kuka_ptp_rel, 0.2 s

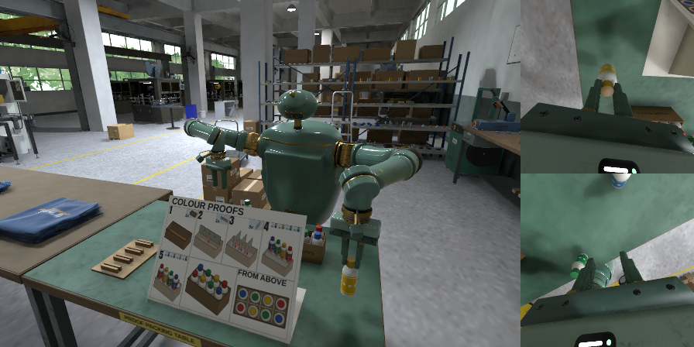R joints 134 60 -109 133 -104 106 -138, 369 -238 1020, 0 0 -100, -11 -99 0, 45. L joints 118 47 -109 69 137 -108 55, 592 383 1000, 0 0 -100, 2 -100 0, 22. Torso joints 266. Base. Camera 1215 504 1432, -80 -51 -31, -53 85 -1

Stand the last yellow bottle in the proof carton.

R: PTP_REL {A1 -0.05, A2 0.00, A3 -0.05, A4 -0.12, A5 -0.03, A6 -0.02, A7 -0.12}
L: PTP_REL {A1 4.74, A2 3.98, A3 -0.86, A4 8.97, A5 2.26, A6 -2.87, A7 6.26}
L: GRIP(16.7)
